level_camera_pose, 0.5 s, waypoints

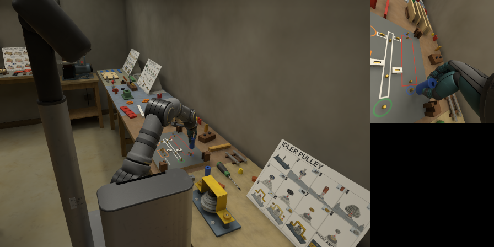R 46 642 1172, 0 100 0, 35 0 94, 21, tips 13 21 104, 18 54 106, 3 56 105. Base. Camera 765, 1 42 91, 100 -2 0
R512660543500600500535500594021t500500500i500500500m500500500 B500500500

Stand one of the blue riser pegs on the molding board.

R511668545500600500535500594006t501510498i499494498m500497499
